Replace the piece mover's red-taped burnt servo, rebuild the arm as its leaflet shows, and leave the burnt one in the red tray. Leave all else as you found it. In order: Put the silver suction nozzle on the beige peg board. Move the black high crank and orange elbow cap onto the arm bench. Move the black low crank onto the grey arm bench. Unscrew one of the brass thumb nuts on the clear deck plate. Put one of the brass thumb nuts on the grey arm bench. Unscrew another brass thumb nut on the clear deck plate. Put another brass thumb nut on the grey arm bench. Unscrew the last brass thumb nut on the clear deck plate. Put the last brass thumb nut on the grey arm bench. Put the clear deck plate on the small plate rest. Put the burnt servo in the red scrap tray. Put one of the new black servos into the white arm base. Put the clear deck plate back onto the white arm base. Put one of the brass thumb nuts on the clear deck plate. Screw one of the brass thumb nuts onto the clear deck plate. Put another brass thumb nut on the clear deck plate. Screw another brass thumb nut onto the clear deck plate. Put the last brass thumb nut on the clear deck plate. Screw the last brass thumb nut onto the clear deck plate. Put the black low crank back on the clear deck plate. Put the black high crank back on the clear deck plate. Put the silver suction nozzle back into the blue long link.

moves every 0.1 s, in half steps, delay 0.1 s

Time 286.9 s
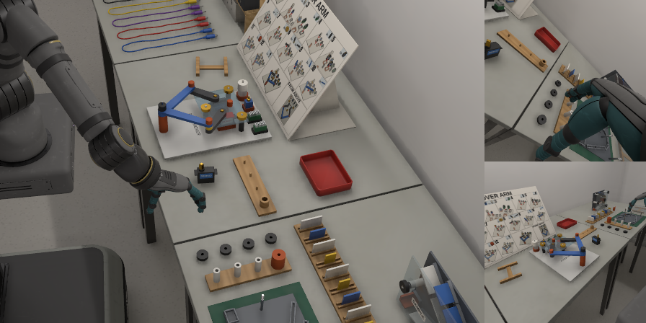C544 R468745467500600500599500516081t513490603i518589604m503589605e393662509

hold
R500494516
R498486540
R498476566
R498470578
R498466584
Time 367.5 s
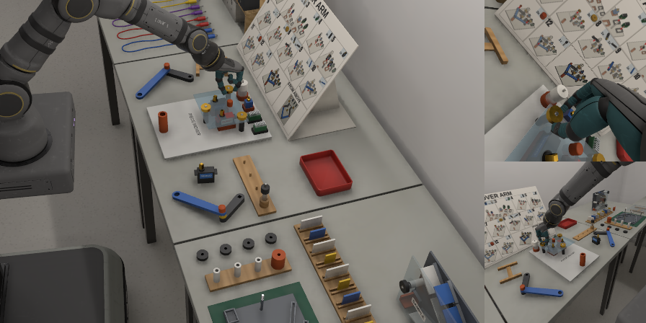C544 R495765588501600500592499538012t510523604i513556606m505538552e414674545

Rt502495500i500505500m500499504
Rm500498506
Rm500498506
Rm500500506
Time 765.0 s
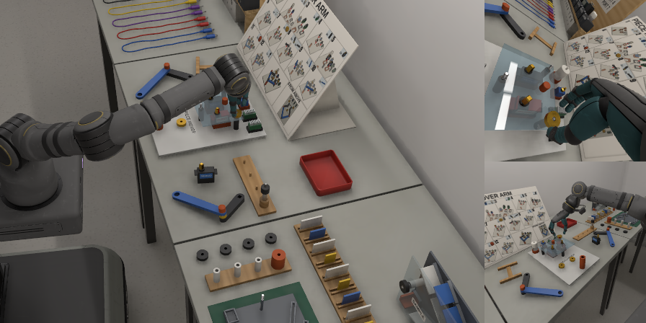C544 R500762565500600499536500593036t513515604i518564606m503564605e426730502

R500500498502602500500
R500500498502604500500
R500500500502604500500
R500500500502604500500e452426580
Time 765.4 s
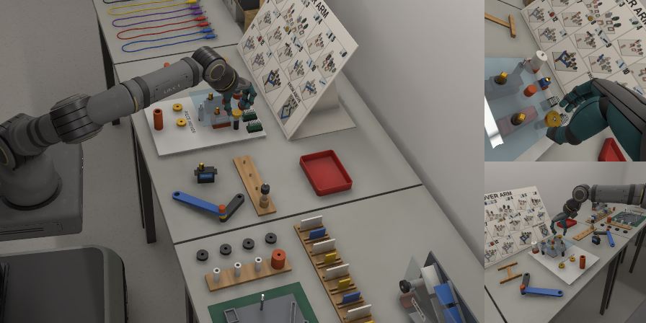C544 R499762565500600499579501561036t513515604i518564606m503564605e416717502

R500498500500604498500
R502496498500604498500
R502494498500604498500
R502494498500604498500e512498570
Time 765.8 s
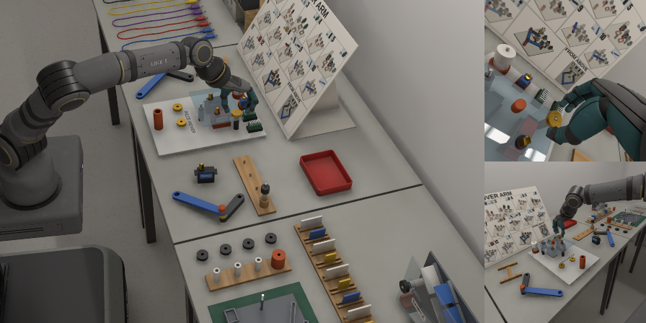C544 R499762565499600500599501512036t513515604i518564606m503564605e410706515

R502496498500604498500
R500498498500604498500
R500498498500602498500
R498500500500592500500
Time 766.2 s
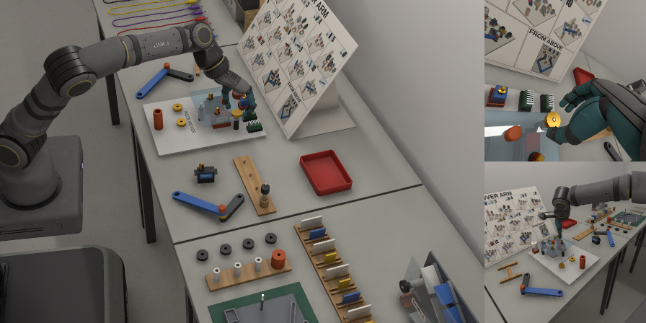C544 R500762565500600501591500458036t513515604i518564606m504564605e413707525

R498500500498578500500
R498508502498554500500
R498514500
R500520500
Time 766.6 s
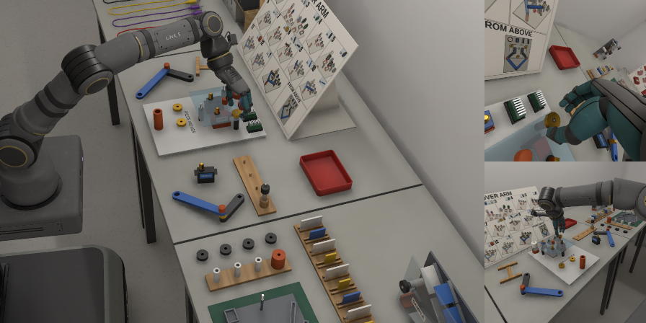C544 R500762565501600500562500422036t513515604i518564606m503564605e420713535

R500520500
R500516500
hold
hold
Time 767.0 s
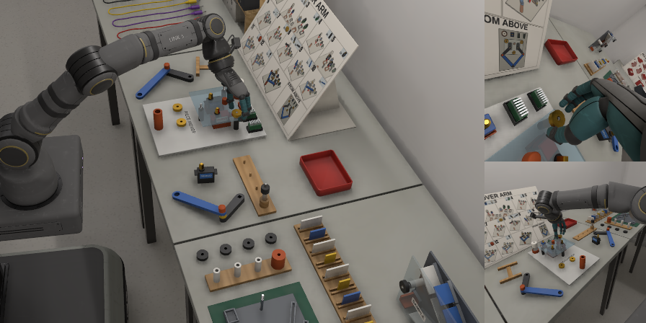C544 R500765565501600500560499420036t513515604i518564606m503564605e420714535

hold
hold
Rt500505500i500494500m500496500
Rm500495500
Ri500494500m500495500
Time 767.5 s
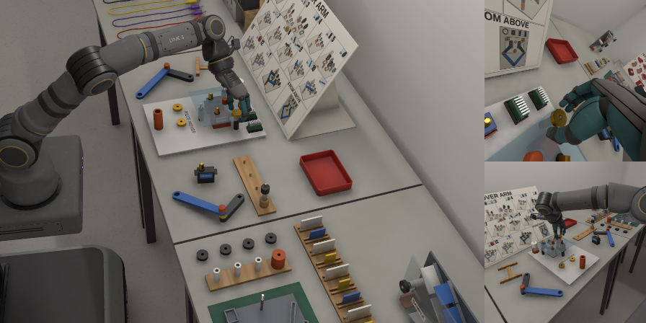C544 R500765565501600500560499420035t513516604i518563606m504563605e420714535

Rt500504500i500494500m500495500
Rt500504500i500494500m500495500
Ri500493500m500495500
Rt500499500i500498499m500495500
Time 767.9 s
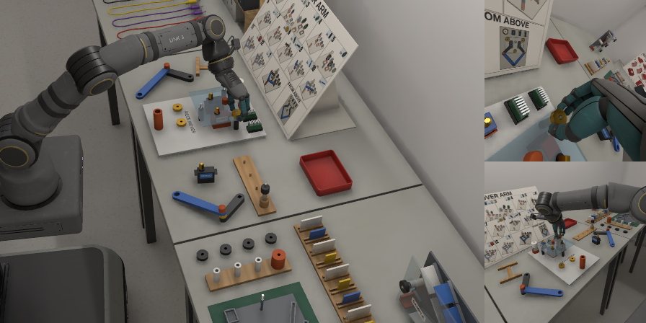C544 R500765565501600500560500420023t513520604i518555606m504557605e420714535

Ri500499499m500495500
Rt500502500i500495499m500499500
Rt500509498i500491498m500499499
Rt501514497i499489497m500498498
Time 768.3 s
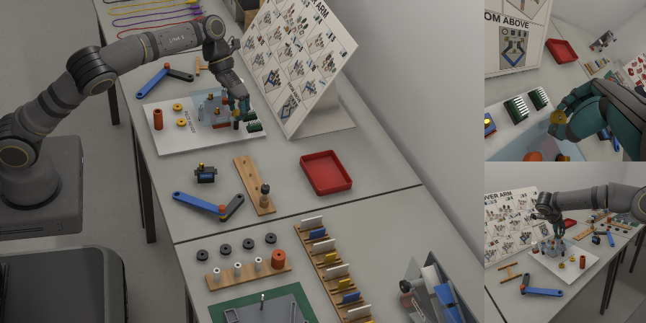C544 R500765565501600500560499420022t513519605i518554606m503553606e420714535

Rm500497498
Rt501513497i499489497m500496499
Rt501513497m500496499
Rt501514496i499488496
R500498498500494500500t501515496
R500498498500478500500e492490480
R500498498500462500500t501516495i499486495m501495498
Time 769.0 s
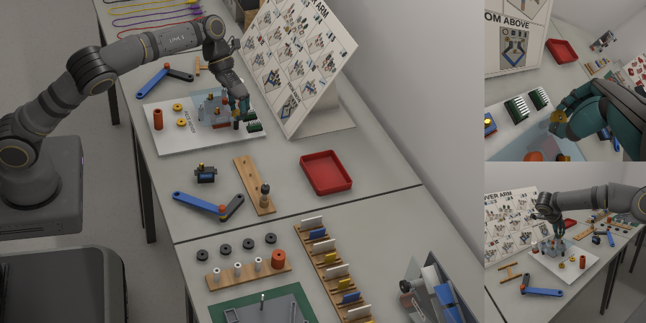C544 R500765565501600500560499420019t513522604i518553606m503553605e420714535

R500498498500448500500
R500498498500438500500t500517495
R500498500500434500500
R498498500500432500500
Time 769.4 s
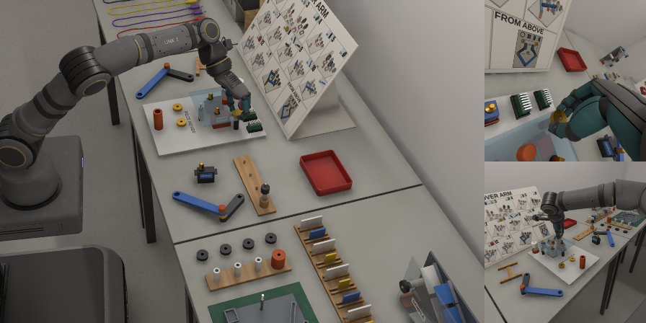C544 R500765565501600500577499436019t514522604i517553606m504553605e417711530

R498498500500430500500
R498498500500430500500e474482454
R498498500500430500500
R498498500500430500500
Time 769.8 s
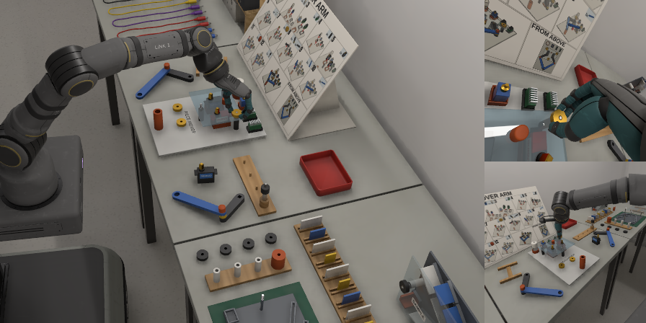C544 R500765565501600500594499467018t514522604i517553606m504553605e412706524

R498498498500430500500
R498498498500430500500
R498498498500432500500
R498498498500432500500
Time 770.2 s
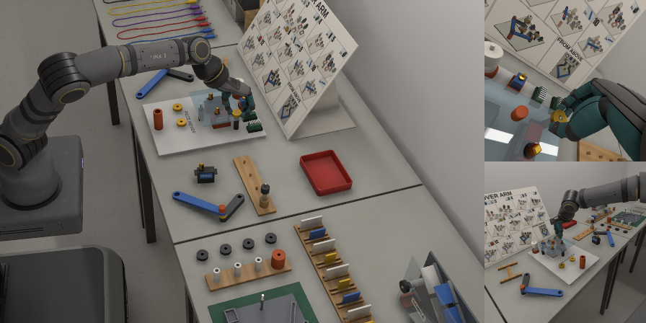C544 R500765566500600500600500503018t514522604i517553606m504553605e410706517

R498498498502432500500e522536434
R498498498502430500500
R498498498502430500500
R498498496500430500500
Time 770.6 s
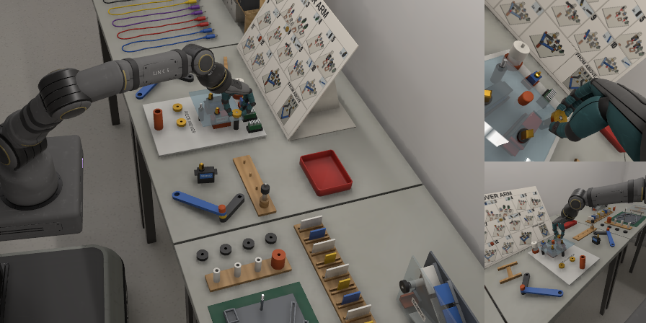C544 R499765566500600500592500538018t513522604i517553606m504554605e412710508

R498498496500430500500
R498498496500430500500
R500498496500430500500
R500500496500430500500
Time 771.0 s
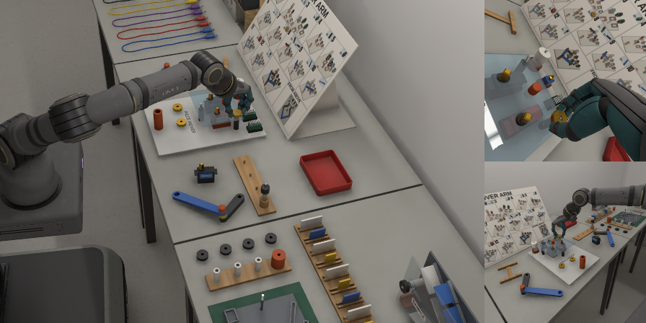C544 R499765566501600500573500569018t513523604i517553606m504554605e418719500

R498500496500430502500
R498500496500432502500e546564512
R498500496500432502500
R498500496500432500500t499516496m500494498
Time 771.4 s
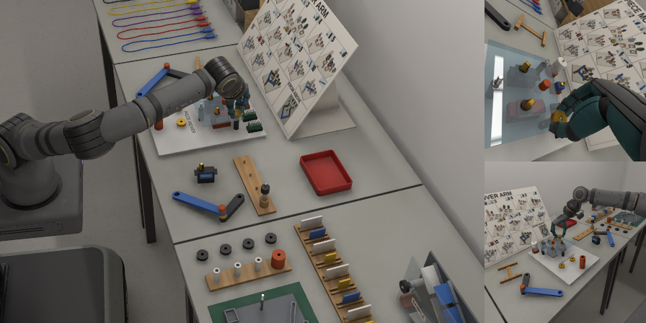C544 R499765565501600500543500590018t513523604i517553606m504554605e424728500

R498500496500436500500
R498500498500446500500
R500500498500464500500
R500500498
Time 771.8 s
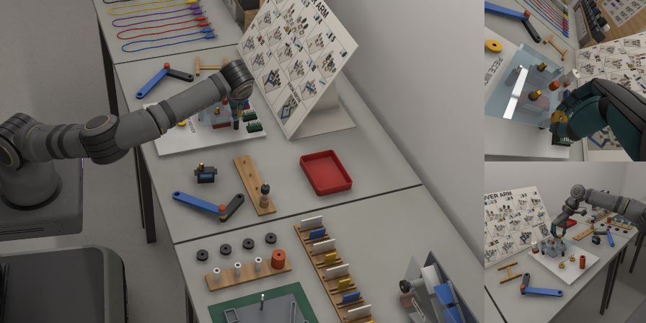C544 R499765565501600500511500599018t512523605i517553606m504554605e430735505

hold
hold
hold
Rt501514496i500489497m500495498
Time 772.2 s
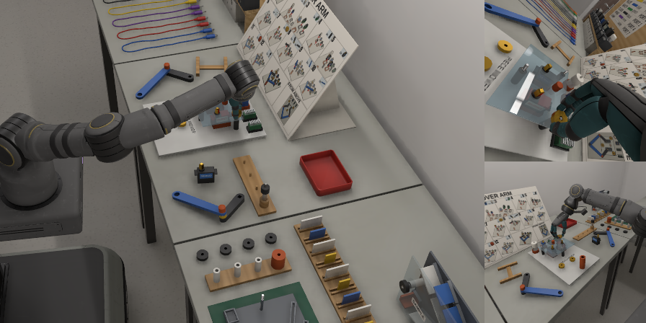C544 R499765565501600500502500600019t512522605i518553606m503555605e431736507

Rt500506499i500495499m500498499
Rt500499500i500501500m500501500
Rm500501500
Rt500498500i499502500m500502500
Rt500498500i500502500m500502500
Rt500495500i500504500m500504500
Rt500493500i500511499m500508500
Rt500495500i500508499m500506500
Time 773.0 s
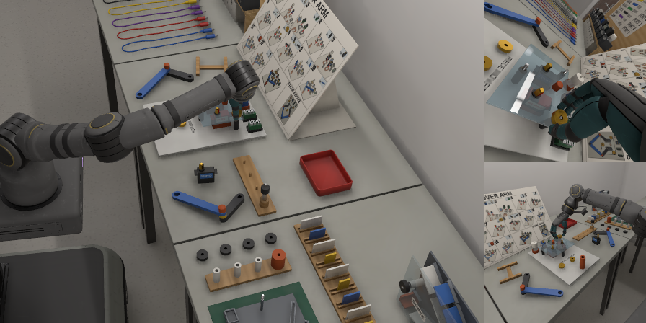C544 R499765565501600500502500600027t512518605i517557606m503558606e431736507

Rt501497500i500505499
hold
Rt501500500
hold
R500492500
R502484500
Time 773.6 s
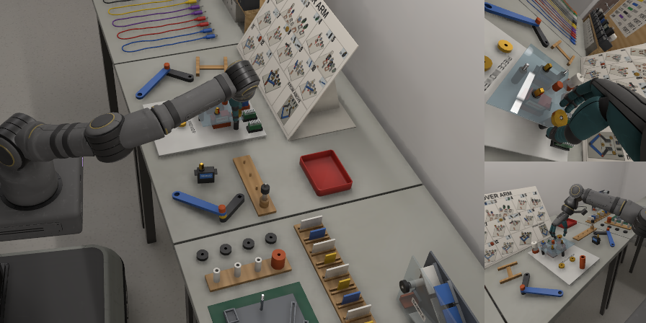C544 R499765565501600500502500600037t513515605i517564605m503563606e431736507

R502478500500512500500
R502476500500530500500
R500482498500556500500
R500490498500576500500e454454446
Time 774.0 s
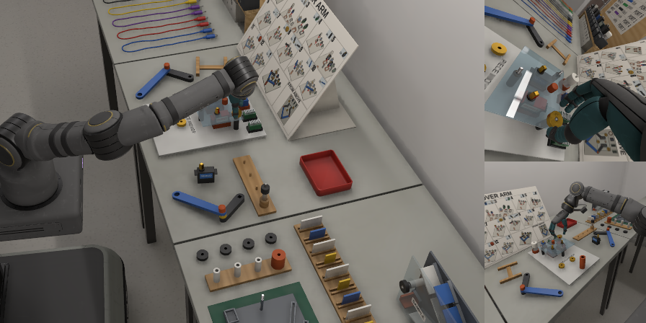C544 R499762565501600500510500599037t513515605i517564605m503563606e431735507

R500496498502592500500
R500500500502598500500
R500500500502602500500
R500500500502602500500
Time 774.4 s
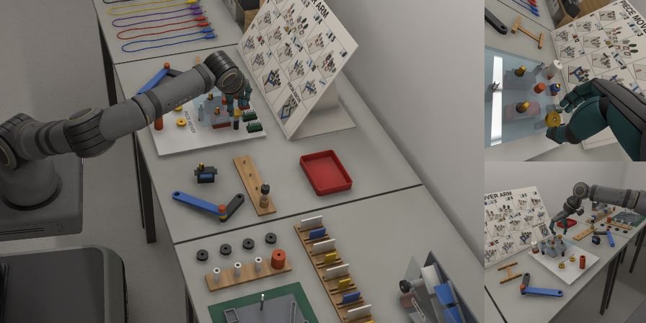C544 R499761565500600500554500584037t513515605i517564605m503563606e423726500

R500500498502604500500e438410542
R500500498502604500500
R500500498502604500500
R502500498500604500500
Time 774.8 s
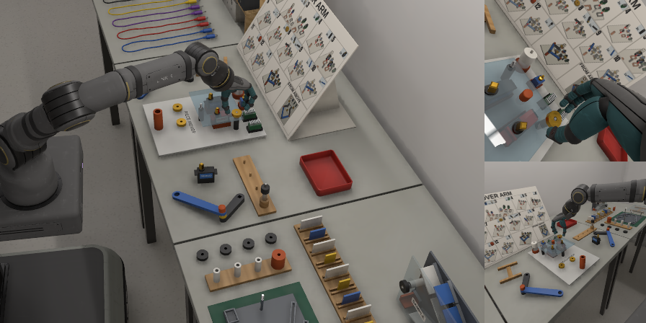C544 R499762565499600500590501544037t513515605i517564605m503563606e414713505

R502496498500604498500
R502494498500604498500e496482578
R502494498500604496500
R502496498500604498500
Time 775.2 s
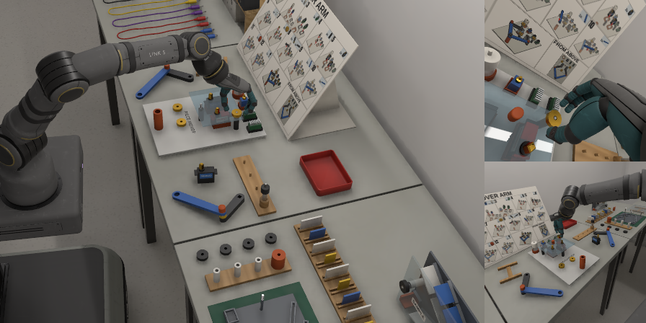C544 R499762565499600500600501491037t513515605i517564605m503563606e409705518

R502498498500604498500
R500498500500602500500
R498500500498592500500
R498502500498578500500
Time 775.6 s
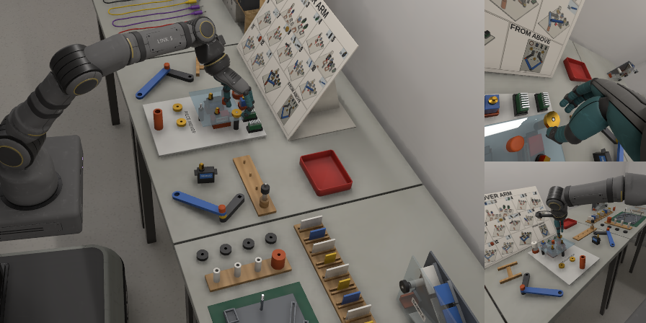C544 R499761565500600501577500436037t513515605i517564605m503563606e416709530

R500508500498554500500
R500514500
R500520500
R500520500
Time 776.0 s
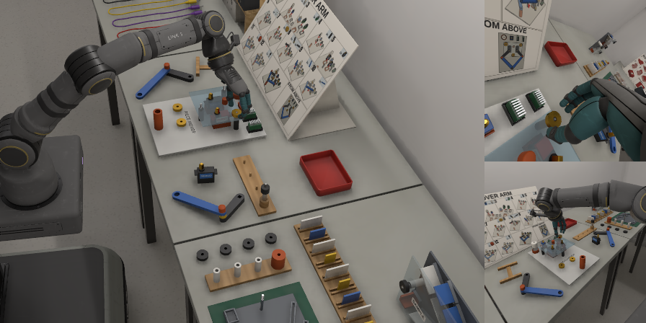C544 R499762565500600500560500420037t513515605i517564605m503563606e419713535

R500516500
hold
hold
hold
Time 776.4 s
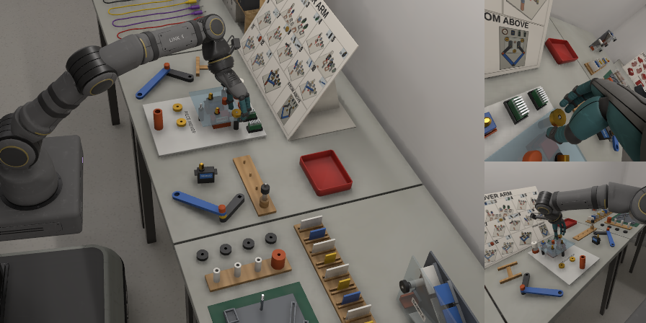C544 R499765565500600500560500420037t513515605i517564605m503563606e420714535

R500500498
hold
Rt500503500i500499500m500498500
Rt500506500i500495500m500494500
hold
Rt500506499i500495500m500494499
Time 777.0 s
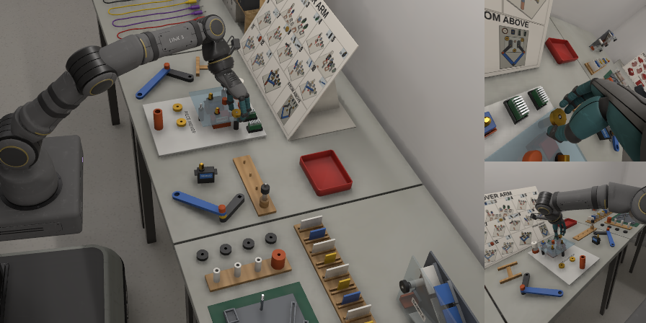C544 R499765565500600500560500420031t513518605i517562605m503560606e420714535

Rt500505500i500495500m500494500
Rt500502500i500496500m500494500
Rt500499500i500495500m500495500
Ri500495500m500499500
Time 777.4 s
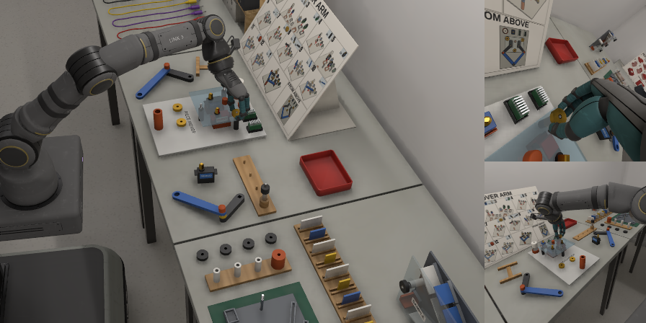C544 R499765565500600500560500420022t513520605i517556605m503554606e420714535

Rt500504499i500499500m500498499
Rt500512498i500497499m500497499
Rt501515496i500495498m500496498
Rt501513497i500494498
Rt500513497i500493498m500494498
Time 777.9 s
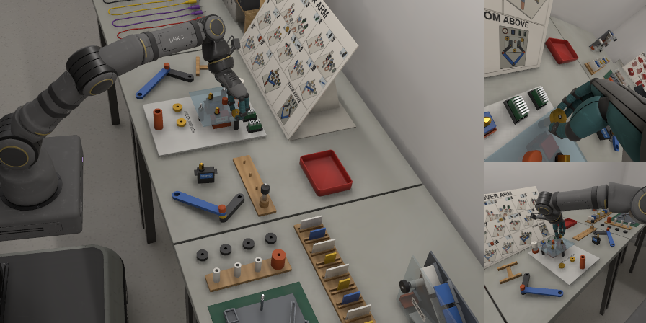C544 R499765565500600500560500420020t513522605i518555605m503553606e420714535

Rt500512497
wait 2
R500498498500494500500
R500498498500478500500e492488480
R500498498500462500500
R500498500500446500500
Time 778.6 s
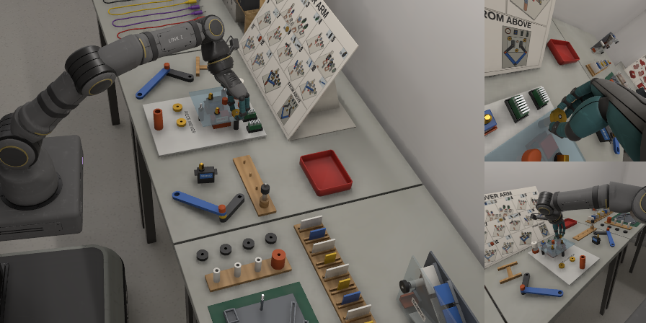C544 R499765565500600500564500423019t513522605i518555605m503553605e420713535

R500498500500438500500t500513496i499493498
R500498500500434500500
R500498500500432500500t500512497m501496498
R500498500500432500500
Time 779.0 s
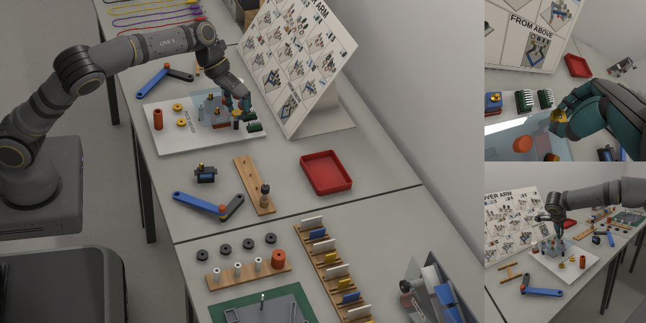C544 R499765565500600500585500447019t514523604i517555605m503553605e415709529

R500498500500430500500t499513497m501495498e474482454
R500498500502432500500t499512497
R500498500502432500500
R500498500502432500500t500512497
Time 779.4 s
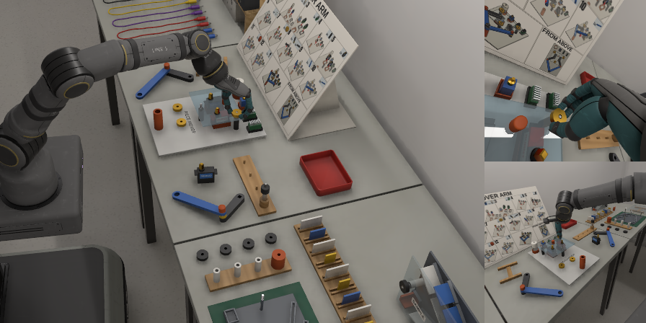C544 R499765565500600500598500480019t513523604i517555605m503553605e411706522

R500498500500432500500
R498500500500430500500
R498500500500430500500e514528438
R498500500500430500500
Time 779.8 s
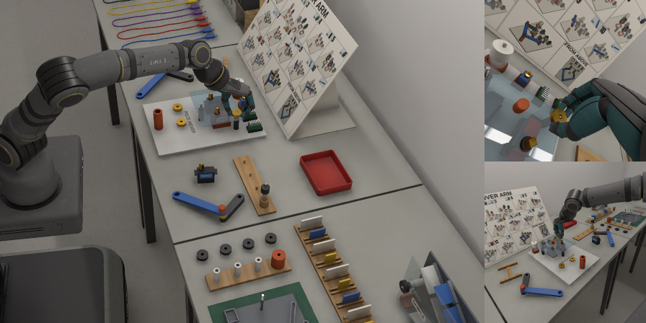C544 R499765565500600500599500517019t513523604i517555605m503553606e410706515

R498500500500432500500t501513497i500491498
R498500500502432500500t501515496i500490497m501493497
R498500500502432500500t501516495i500489497
R498500500502430500500m501492497
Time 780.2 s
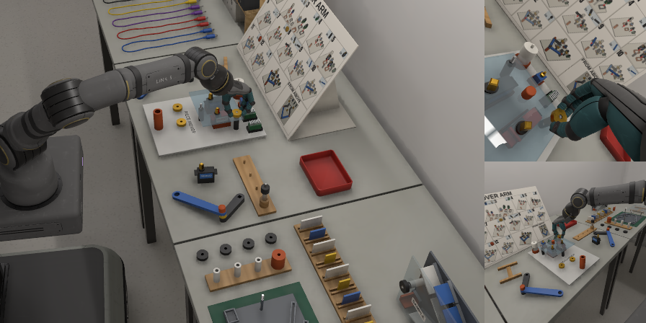C544 R499765565500600500586500550018t512523604i518555605m503554606e413712506

R498500500500430500500
R498500500500430500500t502516495
R498500500500432500500e546568486
R498498500500432500500
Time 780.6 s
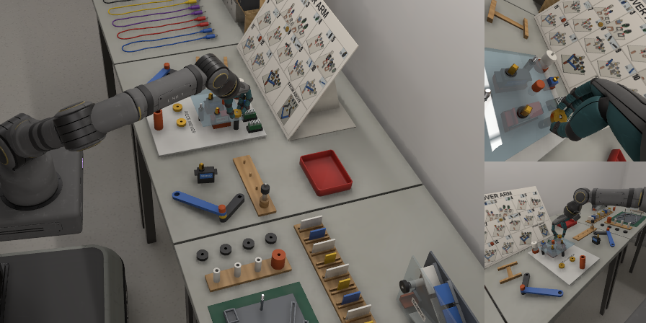C544 R499765565500600500563500578018t512523604i518554605m504554606e419721499

R498498500500432500500
R498498500500430500500
R498498500500432500500
R498498500500436500500
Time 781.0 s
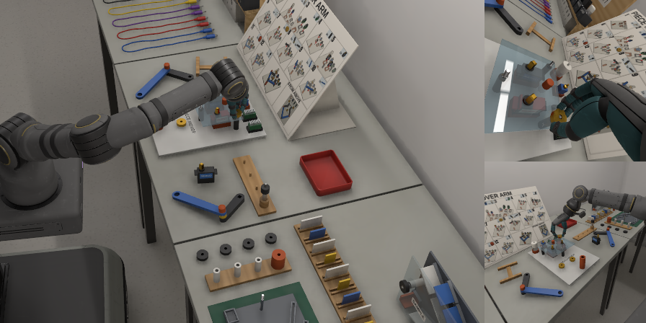C544 R499765565501600500527499596018t512523604i518554605m504554606e427732501

R498498500500446500500t503516495
R498498500498464500500
hold
hold
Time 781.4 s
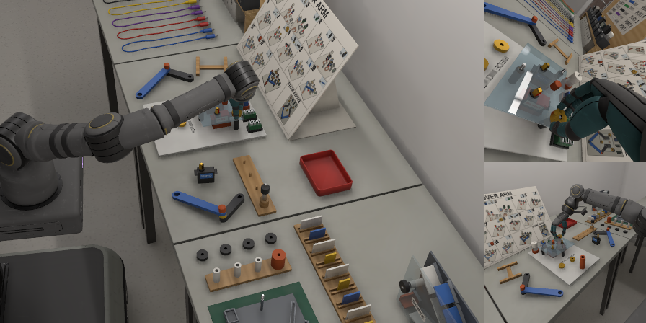C544 R499765565501600500503499600018t513523604i518554605m504553606e431736507

hold
hold
R498498500500500500500
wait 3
Ri499491497
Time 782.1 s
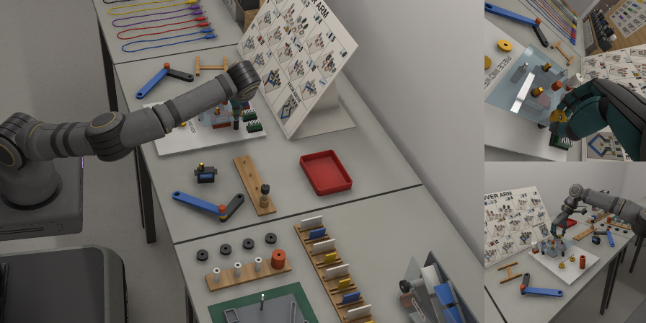C544 R499765565501600501502499600020t513522605i518554605m503554606e432736508

Rt501508499i499496499m500497499
Rt500499500i500501500m500501500
hold
Rt500499500i500502500m500502500
Rt500499500i500502500m500502500
Rt501497500i500504500m500503500
Rt501493499i500507500m500509499
Rm500508499
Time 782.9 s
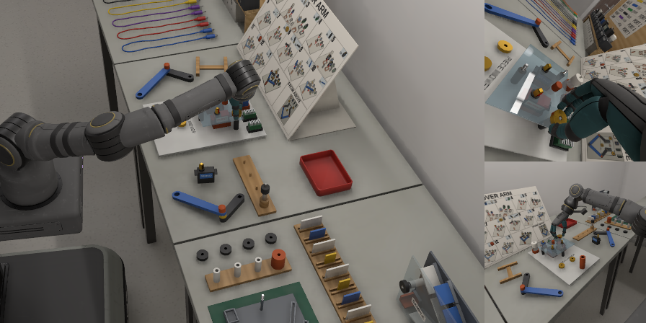C544 R499765565501600500502500600025t513520605i518557605m503556606e432736508

Rt500497500
Ri500502500m500502500
R500494498
R500488498
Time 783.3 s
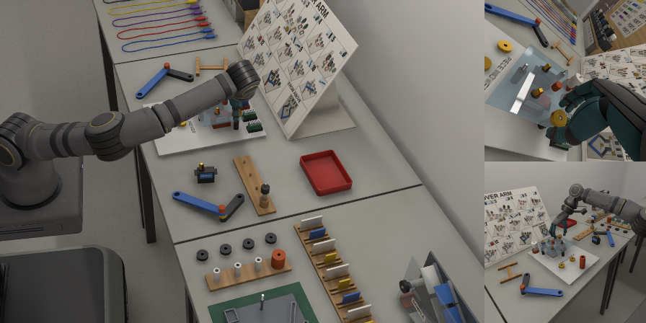C544 R499765565501600500502500600037t513515605i518563605m503564605e432736508

R500480498500510500500
R500478500500526500500
R500482500500550500500
R500488500500572500500
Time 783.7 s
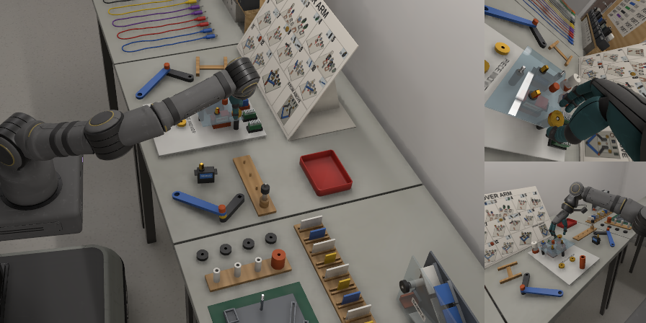C544 R499763565501600500506500600036t513515605i518563605m503564605e431734508

R500494498500590500500
R500498498502598500500e436428464
R500500498502602500500
R500502498502602500500
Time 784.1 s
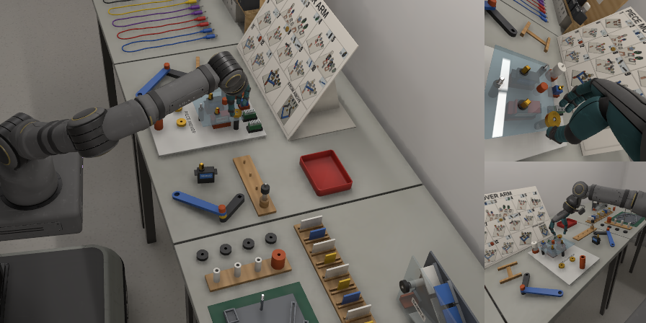C544 R499761565500600499552500586036t513515605i518563605m503564605e421723500

R500500500502602500500
R500500500502604500500e442414564
R500500498502604500500
R502498498502604498500
